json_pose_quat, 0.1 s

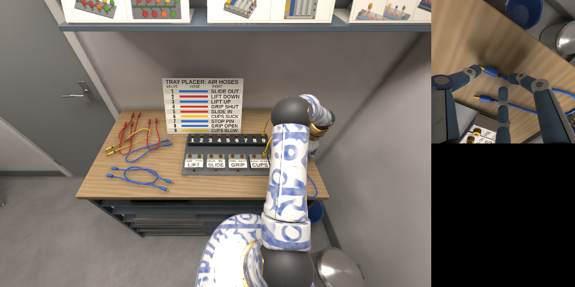R 526 -263 33, 4 0 -100, -100 -1 -4, 39, tips 0 -49 146, 15 9 147, -15 9 147. Base. Head 0 50. Camera 17 151 733, 64 0 -77, 0 -100 0
{"arm": {"position": [0.526, -0.263, 0.033], "rotation": [0.012, -0.712, 0.702, -0.013], "gripper": 0.039, "thumb": [0.000, -0.049, 0.146], "index": [0.015, 0.009, 0.147], "middle": [-0.015, 0.009, 0.147]}, "base": [0.000, 0.000, 0.000], "head": [0.000, 0.873]}

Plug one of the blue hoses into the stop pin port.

{"arm": {"position": [0.526, -0.263, 0.032], "rotation": [0.013, -0.713, 0.701, -0.015], "middle": [-0.015, 0.008, 0.147]}}
